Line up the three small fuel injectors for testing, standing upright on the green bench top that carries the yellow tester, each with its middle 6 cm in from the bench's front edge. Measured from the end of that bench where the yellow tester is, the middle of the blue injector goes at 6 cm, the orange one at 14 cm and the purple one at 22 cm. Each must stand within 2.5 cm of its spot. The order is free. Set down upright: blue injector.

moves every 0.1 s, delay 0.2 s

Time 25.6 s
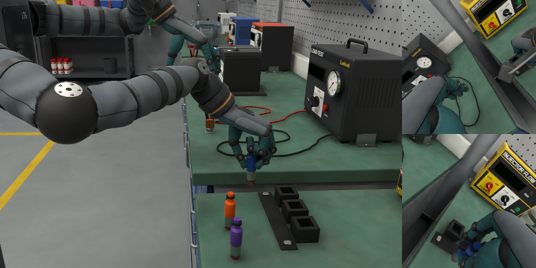C521 R524580420510600501599490506011t515531624i523556626m506558625r490540559l479540553e453536364 L494543463500600500400500494096t515512623i521394624m504394625r487393622l472396602e448518521

R485508498
Rt501509497i498495498m499497498r500501499l500501499
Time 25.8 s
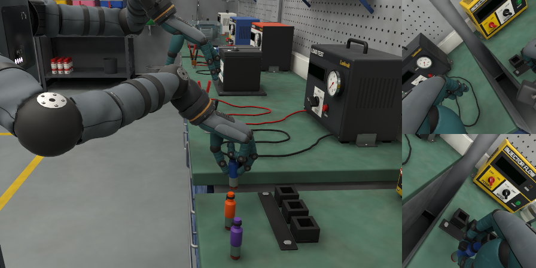C521 R516583419510600501599490506011t515531624i524556625m507558625r490541558l478541552e449538360 L493543463500600500400500494096t515512623i521394624m504394625r487393622l472396602e448518521

Rr499502499
hold
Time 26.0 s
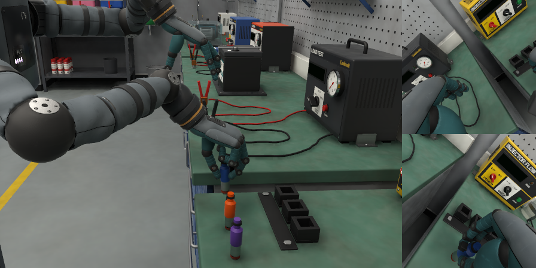C521 R512584419509600501599491506010t515531624i525556625m507558625r490541557l478541551e448539358 L494543463500600500400500494096t515512623i521394624m504394625r487393622l472396602e448518521

Rt502509498
hold
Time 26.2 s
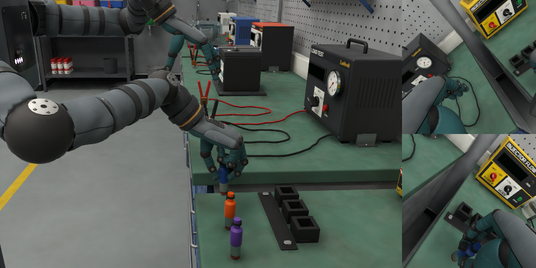C521 R512585419509600501599491506011t515531624i524556625m506558625r490542556l478542551e448539358 L494543463500600500400500494096t515512623i521394624m504394625r487393622l472396602e448518521

hold
R499499501
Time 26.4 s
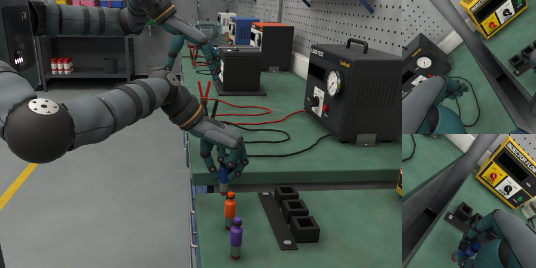C521 R512585419509600501599491506011t515531624i524556625m506558624r490543556l478542551e448539358 L494543463500600500400500494096t515512623i521394624m504394625r487393622l472396602e448518521

hold
hold
